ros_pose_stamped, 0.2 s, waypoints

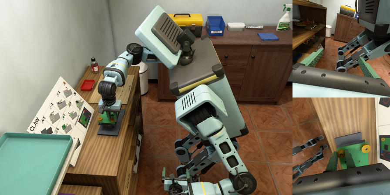R 503 95 958, 0 0 -100, 99 -11 0, 23. L 166 287 753, -8 -96 -27, -100 8 1, 110. Base. Camera 260 990 1839, 5 -77 -63, -100 -2 -4
right_pose: {position: {x: 0.5028, y: 0.0946, z: 0.9580}, orientation: {x: 0.744, y: 0.668, z: 0.000, w: 0.001}}
right_gripper: {position: 0.0232}
left_pose: {position: {x: 0.1657, y: 0.2869, z: 0.7528}, orientation: {x: 0.542, y: -0.584, z: 0.405, w: 0.448}}
left_gripper: {position: 0.1100}
base: {forward: 0.0000, left: 0.0000, turn_left: 0.000}

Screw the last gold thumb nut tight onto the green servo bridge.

right_pose: {position: {x: 0.5030, y: 0.0953, z: 0.9569}, orientation: {x: 0.742, y: 0.670, z: 0.000, w: 0.001}}
right_gripper: {position: 0.0382}
left_pose: {position: {x: 0.1657, y: 0.2871, z: 0.7526}, orientation: {x: 0.542, y: -0.584, z: 0.405, w: 0.448}}
